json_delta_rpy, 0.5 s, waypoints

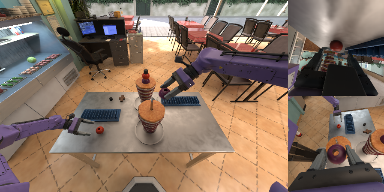R 481 -104 403, -10 70 -71, 99 14 0, 61. L 461 388 64, 8 -84 -54, 100 10 0, 78. Base. Head 0 45. Camera 132 0 719, 71 0 -70, 0 -100 0

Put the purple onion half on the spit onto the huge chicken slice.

{"right": {"position": {"x": -5.3, "y": 64.7, "z": -6.1}, "rotation": {"roll": 0.0, "pitch": 0.1, "yaw": 0.6}, "grip": 0.59}, "left": {"position": {"x": -0.2, "y": 0.0, "z": 0.2}}}
